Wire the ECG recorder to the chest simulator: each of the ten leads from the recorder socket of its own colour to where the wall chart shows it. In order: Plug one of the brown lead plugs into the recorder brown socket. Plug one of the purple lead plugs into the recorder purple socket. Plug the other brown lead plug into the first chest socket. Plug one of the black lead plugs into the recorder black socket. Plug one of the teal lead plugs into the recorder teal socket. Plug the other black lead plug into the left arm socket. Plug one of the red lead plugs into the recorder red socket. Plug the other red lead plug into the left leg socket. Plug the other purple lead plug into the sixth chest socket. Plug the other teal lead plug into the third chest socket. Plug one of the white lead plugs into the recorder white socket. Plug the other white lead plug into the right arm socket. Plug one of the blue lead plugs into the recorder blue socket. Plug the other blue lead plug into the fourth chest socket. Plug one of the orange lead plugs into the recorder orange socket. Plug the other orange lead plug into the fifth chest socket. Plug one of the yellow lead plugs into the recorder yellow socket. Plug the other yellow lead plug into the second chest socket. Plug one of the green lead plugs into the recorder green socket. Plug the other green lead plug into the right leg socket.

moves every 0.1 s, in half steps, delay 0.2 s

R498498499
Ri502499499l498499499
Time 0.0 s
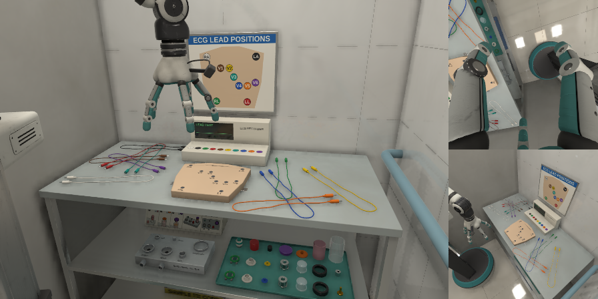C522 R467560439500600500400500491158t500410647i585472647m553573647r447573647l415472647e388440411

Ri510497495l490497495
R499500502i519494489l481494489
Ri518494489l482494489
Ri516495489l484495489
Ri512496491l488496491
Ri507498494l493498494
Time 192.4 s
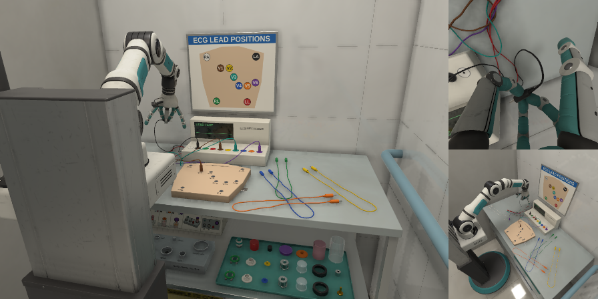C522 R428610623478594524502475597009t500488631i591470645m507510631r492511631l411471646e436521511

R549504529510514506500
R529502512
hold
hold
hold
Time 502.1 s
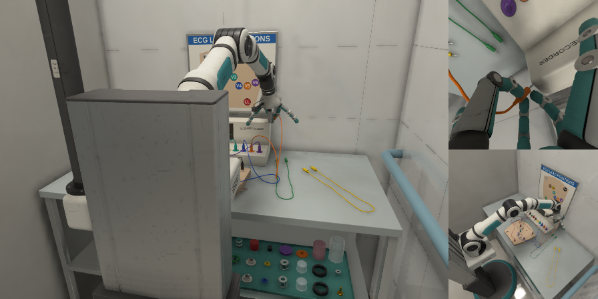C522 R552608603518594530523466591014t500489630i612464629m512517642r494512632l390464631e503520493

R487494500502496513500
R485494503502496510500
R483496501
R487492497
R492488488
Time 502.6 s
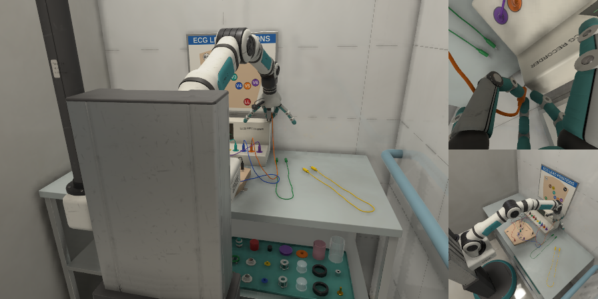C522 R548607604509594533523466591015t500489630i612464629m512517642r494513633l390464631e504519493

R490482465499502502500
R481480439499506502500
R460484415494518500500
R440494398489532501500
R429502392486538504500
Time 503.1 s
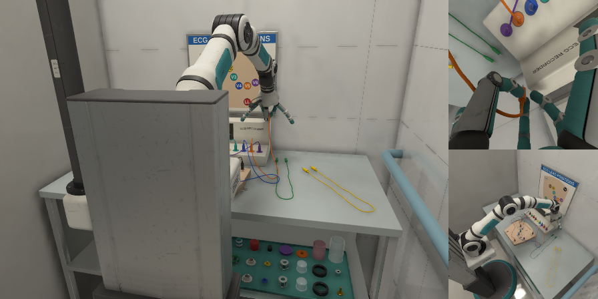C522 R543604592510595531529467590015t500489630i612464629m512517642r494513633l390464631e500506485

R429506389485540505500
R431506388483542504500
R429504389485544505500
R428504391485544508500
R428504391485544508500
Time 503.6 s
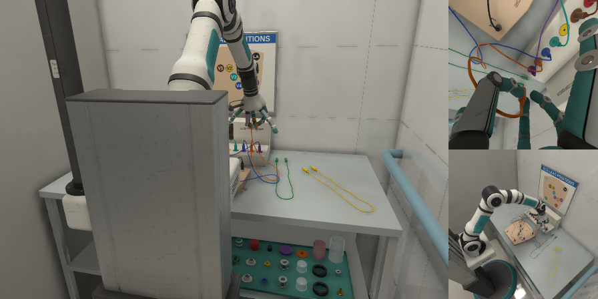C522 R525605562515598515561479576015t500489630i612464629m512517642r494513633l390464631e489489471

R427502392485546508500
R424502395485546511500
R426508399487546512500
R430520403490544512500
R444546421491536511500
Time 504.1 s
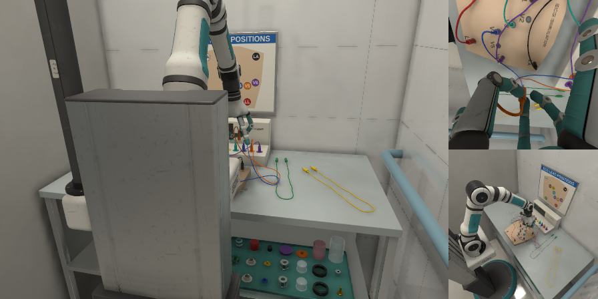C522 R505607534509600498588493546015t500489630i612464629m512517642r494513633l390464631e481480458

R459572444492526509500
R478588470495514506500
R494586489
R501574496
R503558500
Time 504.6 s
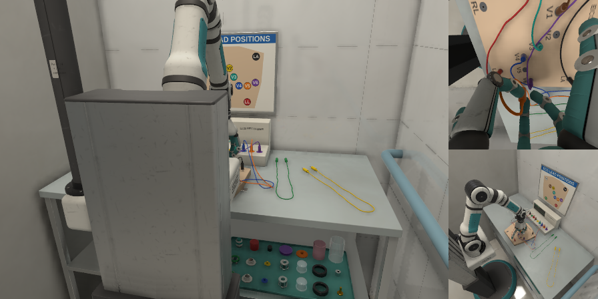C522 R495625521503600491596500528014t500489630i612464629m512517642r494513633l390464631e481484464

R503532500
R501510498
hold
R501498496
hold
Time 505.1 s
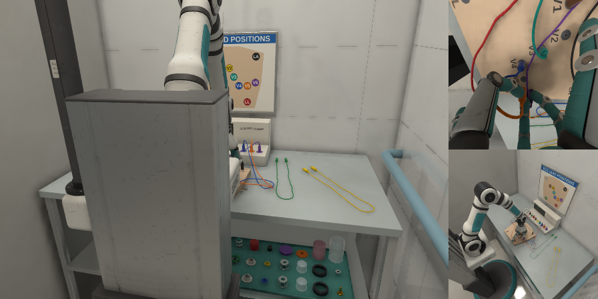C522 R495634521502600491596500528014t500489630i612464629m512517642r494513633l390464631e482487470

R504504495504502501500
R505508494509502502500
R505510494510500503500
R504510495510498503500
R504506495507500501500
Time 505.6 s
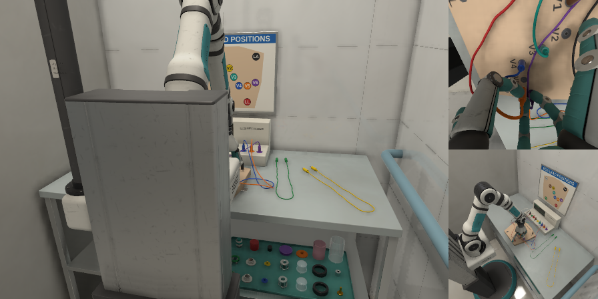C522 R496635521501600496596500527014t500489630i612464629m512517642r494513633l390464631e483487469

R503502497
hold
hold
R500508497
R498516496
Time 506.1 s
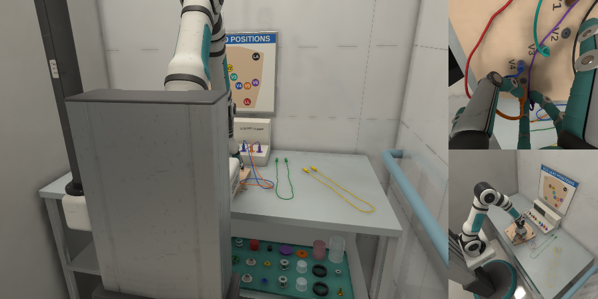C522 R496636520501600499596500527014t500489630i612464629m512517642r494513632l390464631e484487469

R500514497
R501508498
R501506498
R501506496
R501508496
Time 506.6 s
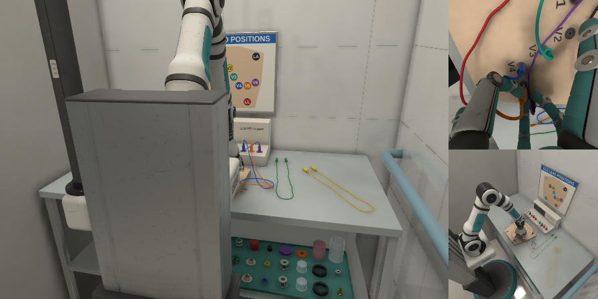C522 R496639520501600499596500527014t500489630i612464629m512517642r494513632l390464631e484489471

R500508497
hold
hold
hold
R501504498
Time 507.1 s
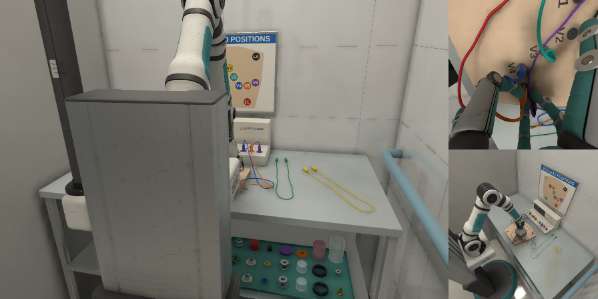C522 R495640520501600499596500527014t500489629i612464629m512517642r494513632l390464631e484489472

R501506498
R501506498502500501500
R501506498
R501508498
R501508498
hold
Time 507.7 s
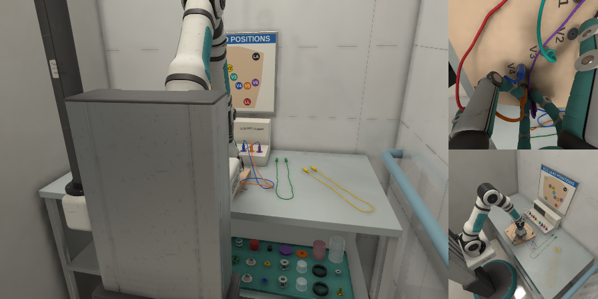C522 R495641520500600500596500527014t500489629i612464629m512517642r495513632l390464631e484490472

hold
Rt500496504i499500502m496494490r497499501l500500501
Rt500491504m498496488r494502501
Rt500490505i499500501m498497488r493503502
Rt500492503m500500492r494504502l499500499
R501496496i501500499r498501501l497499498
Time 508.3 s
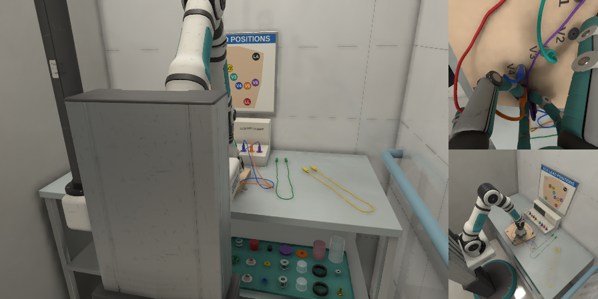C522 R496642521500600500596500527016t500484632i613464629m510513633r491513632l390464631e485490473

R501488496m500501500r501500500
R501480496t500499500m500501504
R501472496t500501499
R503472497t500502499m500500504
R503480497t500503499m500500502
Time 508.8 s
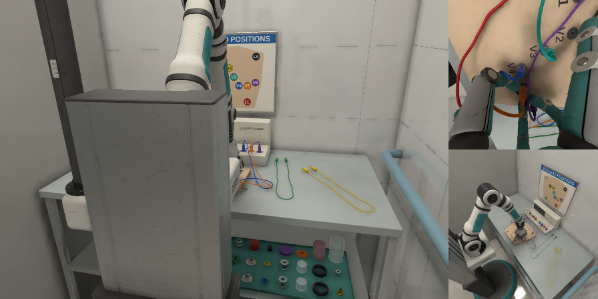C522 R496640520500600500596500527022t500478634i613464629m511514630r489515633l387463629e484488470

R501492498t500503499
hold
hold
Rt500502500m498498500r501498500
Rt500505500m497495500r503496500
